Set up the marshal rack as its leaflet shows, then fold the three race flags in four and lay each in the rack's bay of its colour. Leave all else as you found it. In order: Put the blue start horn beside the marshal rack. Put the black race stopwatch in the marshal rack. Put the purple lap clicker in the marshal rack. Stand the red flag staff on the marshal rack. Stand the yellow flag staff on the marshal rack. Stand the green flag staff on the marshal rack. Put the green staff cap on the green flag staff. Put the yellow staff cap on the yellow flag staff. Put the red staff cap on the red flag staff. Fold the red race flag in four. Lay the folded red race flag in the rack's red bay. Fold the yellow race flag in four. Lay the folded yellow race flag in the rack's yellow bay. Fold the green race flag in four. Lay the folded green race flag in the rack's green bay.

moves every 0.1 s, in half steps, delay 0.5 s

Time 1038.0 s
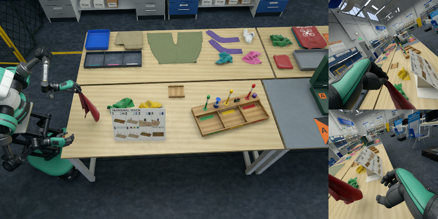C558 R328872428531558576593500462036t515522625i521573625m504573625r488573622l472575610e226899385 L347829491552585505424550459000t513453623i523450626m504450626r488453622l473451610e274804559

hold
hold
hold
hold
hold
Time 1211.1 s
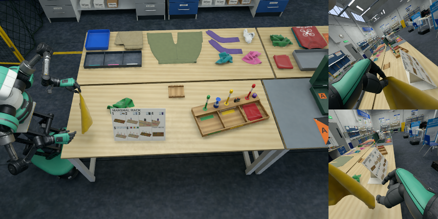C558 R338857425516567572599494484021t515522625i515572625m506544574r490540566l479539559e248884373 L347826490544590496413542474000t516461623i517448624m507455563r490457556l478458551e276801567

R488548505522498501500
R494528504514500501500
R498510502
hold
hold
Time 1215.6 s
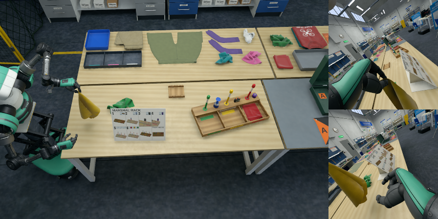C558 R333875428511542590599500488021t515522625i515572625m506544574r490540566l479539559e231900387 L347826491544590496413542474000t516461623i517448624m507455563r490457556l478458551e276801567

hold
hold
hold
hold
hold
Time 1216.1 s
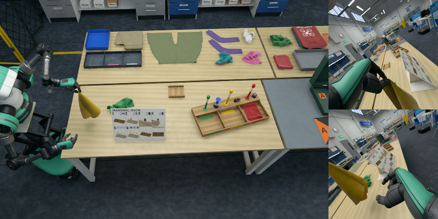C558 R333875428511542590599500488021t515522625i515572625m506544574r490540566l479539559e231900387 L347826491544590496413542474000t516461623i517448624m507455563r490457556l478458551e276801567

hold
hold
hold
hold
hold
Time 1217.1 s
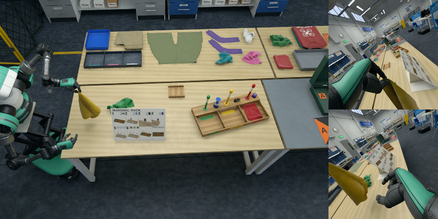C558 R333875428511542590599500488021t515522625i515572625m506544574r490540566l479539559e231900387 L347826491544590496413542474000t516461623i517448624m507455563r490457556l478458551e276801567

hold
hold
hold
hold
hold
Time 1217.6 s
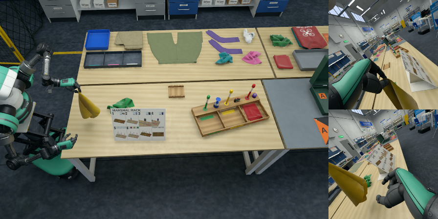C558 R333875428511542590599500488021t515522625i515572625m506544574r490540566l479539559e231900387 L347826491544590496413542474000t516461623i517448624m507455563r490457556l478458551e276801567

hold
hold
hold
hold
hold
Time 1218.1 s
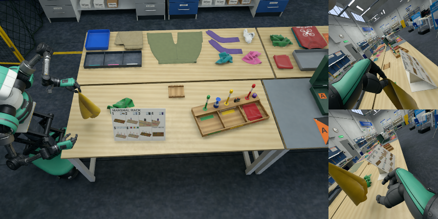C558 R333875428511542590599500488021t515522625i515572625m506544574r490540566l479539559e231900387 L347826491544590496413542474000t516461623i517448624m507455563r490457556l478458551e276801567

hold
hold
hold
hold
hold
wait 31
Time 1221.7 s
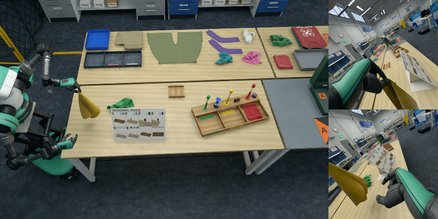C558 R333875428511542590599500488021t515522625i515572625m506544574r490540566l479539559e231900387 L347826491544590496413542474000t516461623i517448624m507455563r490457556l478458551e276801567

hold
hold
hold
hold
hold
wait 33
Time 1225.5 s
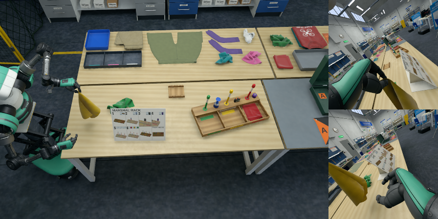C558 R333875428511542590599500488021t515522625i515572625m506544574r490540566l479539559e231900387 L347826491544590496413542474000t516461623i517448624m507455563r490457556l478458551e276801567

hold
hold
hold
hold
hold
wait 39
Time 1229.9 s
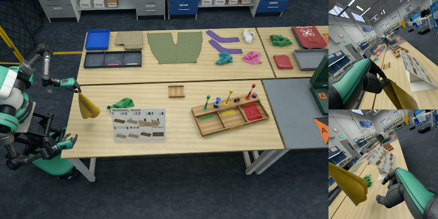C558 R333875428511542590599500488021t515522625i515572625m506544574r490540566l479539559e231900387 L347826491544590496413542474000t516461623i517448624m507455563r490457556l478458551e276801567

hold
hold
hold
hold
hold
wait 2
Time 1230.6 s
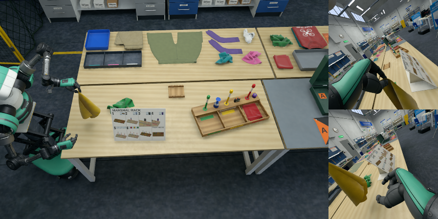C558 R333875428511542590599500488021t515522625i515572625m506544574r490540566l479539559e231900387 L347826491544590496413542474000t516461623i517448624m507455563r490457556l478458551e276801567

hold
hold
hold
hold
hold
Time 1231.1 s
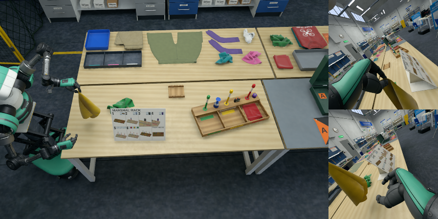C558 R333875428511542590599500488021t515522625i515572625m506544574r490540566l479539559e231900387 L347826491544590496413542474000t516461623i517448624m507455563r490457556l478458551e276801567

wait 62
R502502506502500500500 L500500500500508500500
R501504512504498500500 L500500502500518500500
R503504518508496500500 L500498504500528500500
R503502522510494498500 L500498506500532500500
R505504524510494498500 L500500504500534500500
R505504526510494498500 L502500502500536500500e482520541
R505504524510494498500 L502500502500536500500
R503504524510494498500 L500500504500536500500
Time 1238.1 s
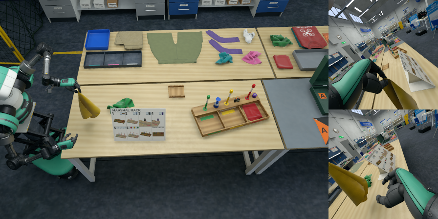C558 R333875429511541591599500488021t515522625i515572625m506544574r490540566l479539559e231900388 L347827490544590494412542479000t516461623i517448624m507455563r490457556l478458551e275802569

R503506522510494500500 L500500504498536502500t504466482
R505504522510494500500 L502498504498536502500
R505504524510494500500 L502498504500536500500
R503504524510494498500 L500500502500536500500
R503504524510494500500 L502500502498536500500
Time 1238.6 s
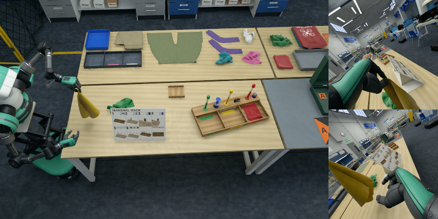C558 R334876435506533594600500493021t515522625i515572625m506544574r490540566l479539559e233902392 L347826491540590482409542506000t516461623i517448624m507455563r490457556l478458551e272807579

R505506522510494500500 L502500502498536500500
R505506522510494500500 L502500502500536500500
R505506524510494500500 L502498502500536500500e504516502
R505506524510494500500 L502500502500536500500
R505504522510494500500 L502498502500536500500
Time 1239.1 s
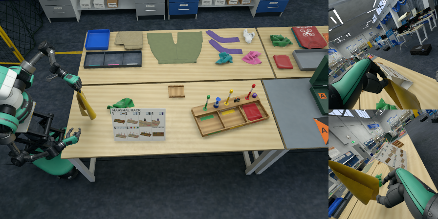C558 R335877442501525597600500499021t515522625i515572625m506544574r490540566l479539559e234904396 L347827491532590471416541534000t516461623i517448624m507455563r490457556l478458551e269814586

R505504520510494500500 L502500500500532500500
R505502518508496500500 L502500500498528498500
R503502514506498500500 L502500500498522500500
R502502510504498500500 L500500500500516500500
R500502506 L498498498500510500500
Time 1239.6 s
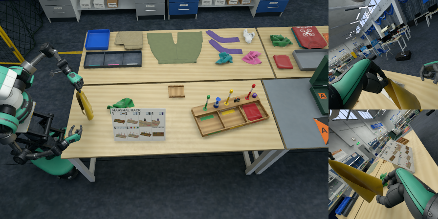C558 R336878448496516599600500504021t515522625i515572625m506544574r490540566l479539559e236905400 L347826491521590462430541558000t516461624i517448624m507455563r490457556l478458551e270819587

hold
hold
hold
R500498500
hold
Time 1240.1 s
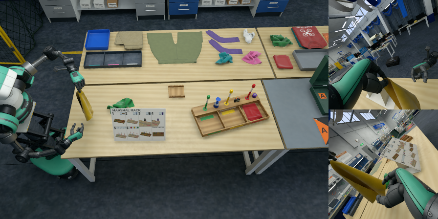C558 R337879452492509599600500508021t515522625i515572625m506544574r490540566l479539559e238906403 L348826491513590457445542572000t516461624i517448624m507455563r490457556l478458551e274824585

hold
hold
hold
hold
hold
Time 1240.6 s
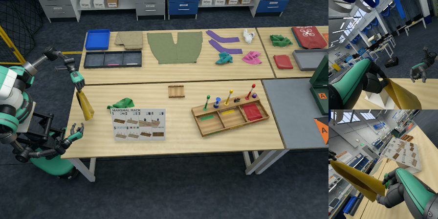C558 R337879452492509599600500508021t515522625i515572625m506544574r490540566l479539559e238906403 L347826491512590457446542573000t516461624i517448624m507455563r490457556l478458551e274825584

hold
hold
hold
hold
hold
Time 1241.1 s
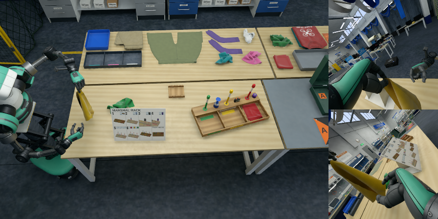C558 R337879452492509599600500508021t515522625i515572625m506544574r490540566l479539559e238906403 L347826491512590457446542573000t516461624i517448624m507455563r490457556l478458551e274825584

hold
hold
hold
hold
hold
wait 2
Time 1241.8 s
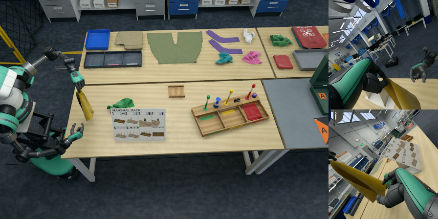C558 R337879452492509599600500508021t515522625i515572625m506544574r490540566l479539559e238906403 L347826491512590457446542573000t516461624i517448624m507455563r490457556l478458551e274825584

hold
hold
R495502518500506500500
R490506538500514500500t500502500
R483506557500524500500t500501500i500499500
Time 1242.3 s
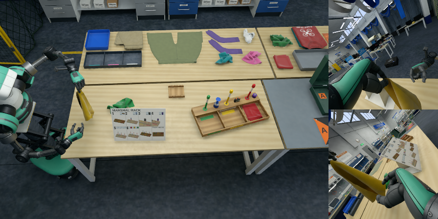C558 R337879452492509599600500508021t515522625i515572625m506544574r490540566l479539559e238906403 L347826491512590457446542573000t516461624i517448624m507455563r490457556l478458551e274825584

R481504565500528500500t500502500i500498500e445514532
R481504571500530500500t500505499i500497499e449508516
R485506571500528500500t500501500i500499500e458504508
R491506564500524500500t500503500i500498500e471504515
R498504552502520498500t500506499i500494499m500499498r500501498l500500498e483506527
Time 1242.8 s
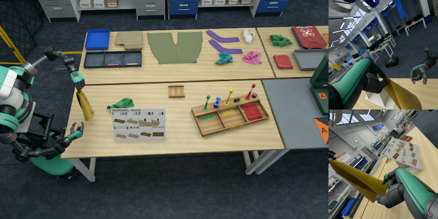C558 R337879456496509599600500504021t515522625i515572625m506544574r490540566l479539559e235907405 L348826491512590457446542573000t516461624i517448624m507455563r490457556l478458551e274825584

R500504540500514498500t500501500i499500500m500500501r501500500l501500500e491506532
R503504532500510500500t500497500i500501500m500500501r500500501l500500501e493506532
R503500524500508500500e497504526
R501502518500508500500e497502518
hold
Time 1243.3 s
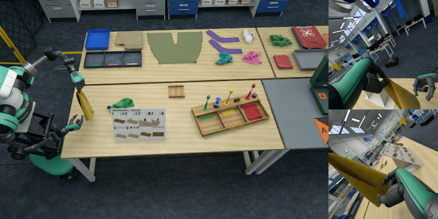C558 R334881472520510598598500480017t515525624i515570625m506544574r490540566l479539559e224909410 L347826491512590457446542573000t516461624i517448624m507455563r490457556l478458551e274825584

R500500504
hold
hold
hold
hold
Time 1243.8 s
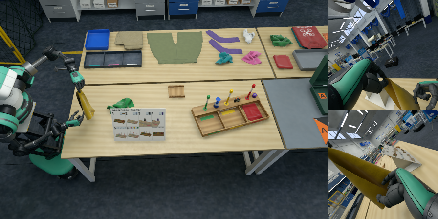C558 R335882480529509595596500471017t515524624i515570625m506544574r490540566l478539560e223911417 L347827491512590457446542573000t516461624i517448624m507455563r490457556l478458551e274825584

hold
hold
hold
hold
hold
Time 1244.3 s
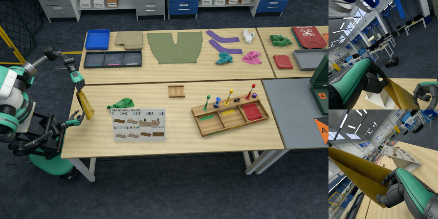C558 R335882481530509595595500470018t515524624i516570625m506544574r490540566l478539560e223911417 L347826491512590457446542573000t516461624i517448624m507455563r490457556l478458551e274825584

hold
hold
hold
hold
hold
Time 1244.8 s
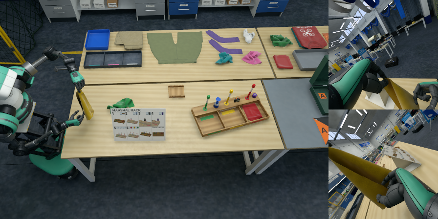C558 R335882481530509595595500470018t515524624i516570625m506544574r490540566l478539560e223911417 L347826491512590457446542573000t516461624i517448624m507455563r490457556l478458551e274825584

hold
hold
hold
hold
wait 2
R500472498e517498487
